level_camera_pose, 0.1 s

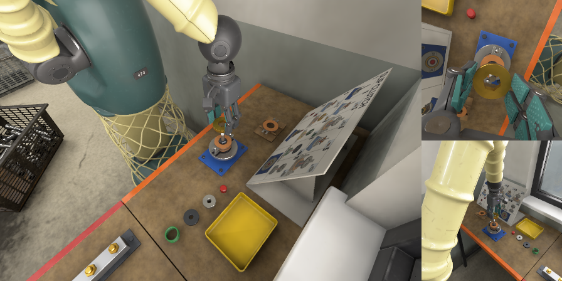R 5 413 393, 0 100 0, -73 0 68, 56. Base. Camera 588, -6 79 61, 100 7 0
R501603348500600500427500568056 B500500500

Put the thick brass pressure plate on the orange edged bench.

R501603348500600500427500568050
